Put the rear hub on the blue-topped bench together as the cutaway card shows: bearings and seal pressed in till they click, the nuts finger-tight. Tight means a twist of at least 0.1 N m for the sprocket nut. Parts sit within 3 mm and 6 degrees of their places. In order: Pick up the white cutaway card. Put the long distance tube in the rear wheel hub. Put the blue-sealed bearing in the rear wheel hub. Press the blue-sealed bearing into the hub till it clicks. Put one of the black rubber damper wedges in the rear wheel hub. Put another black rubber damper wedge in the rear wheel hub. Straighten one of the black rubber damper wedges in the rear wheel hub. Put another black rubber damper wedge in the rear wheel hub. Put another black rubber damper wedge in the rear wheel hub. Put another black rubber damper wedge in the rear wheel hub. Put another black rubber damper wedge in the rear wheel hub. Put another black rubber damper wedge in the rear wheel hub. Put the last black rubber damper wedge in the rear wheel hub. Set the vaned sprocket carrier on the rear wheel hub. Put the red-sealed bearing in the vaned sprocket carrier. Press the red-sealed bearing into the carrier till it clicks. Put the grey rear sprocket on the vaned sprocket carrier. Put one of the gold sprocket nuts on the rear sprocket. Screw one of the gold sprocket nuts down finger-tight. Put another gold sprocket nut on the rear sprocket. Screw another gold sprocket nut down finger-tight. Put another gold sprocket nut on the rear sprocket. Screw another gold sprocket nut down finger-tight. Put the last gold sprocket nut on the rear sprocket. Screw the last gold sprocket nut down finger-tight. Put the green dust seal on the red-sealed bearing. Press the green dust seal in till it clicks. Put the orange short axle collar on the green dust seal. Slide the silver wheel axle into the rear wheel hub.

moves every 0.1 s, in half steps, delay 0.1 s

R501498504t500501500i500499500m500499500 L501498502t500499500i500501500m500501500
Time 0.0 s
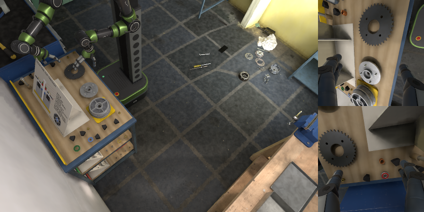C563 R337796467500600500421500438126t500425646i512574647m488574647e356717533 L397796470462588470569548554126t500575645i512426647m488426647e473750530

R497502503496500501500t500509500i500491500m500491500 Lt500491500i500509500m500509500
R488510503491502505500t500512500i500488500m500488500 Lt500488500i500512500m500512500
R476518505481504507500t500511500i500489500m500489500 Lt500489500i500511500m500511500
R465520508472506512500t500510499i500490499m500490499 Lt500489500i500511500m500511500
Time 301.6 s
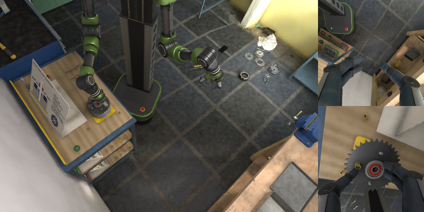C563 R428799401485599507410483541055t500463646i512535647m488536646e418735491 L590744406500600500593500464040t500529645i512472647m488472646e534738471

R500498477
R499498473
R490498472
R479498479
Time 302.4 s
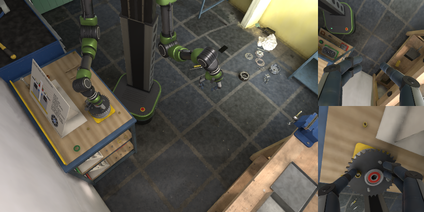C563 R425799395485599507410484541059t500459646i512535647m488536646e417732485 L590744406500600500593500464040t500529645i512472647m488472646e534738471

R551500502
R554498506t500500499
Rt500498500
R509498504
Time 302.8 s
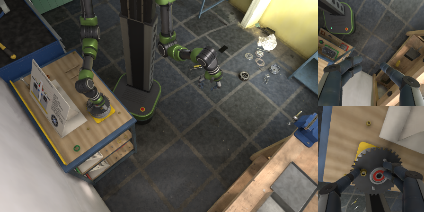C563 R431799395485599507410483541053t500466645i512535647m488536646e419732484 L589744406500600500593500464040t500529645i512472647m488472646e534738471

Rt500498501
hold
hold
hold
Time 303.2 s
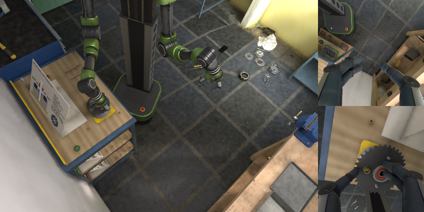C563 R432799395485599507410483541055t500463646i512535647m488536646e419732484 L589744406500600500593500464040t500529645i512472647m488472646e534738471

hold
hold
R484498532
R470498556
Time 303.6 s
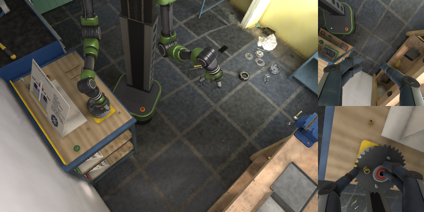C563 R432799395485599507410483541055t500463646i512535647m488536646e419732485 L590744406500600500593500464040t500529645i512472647m488472646e534738471

R468500549
R479498514
R494498487
R504498476
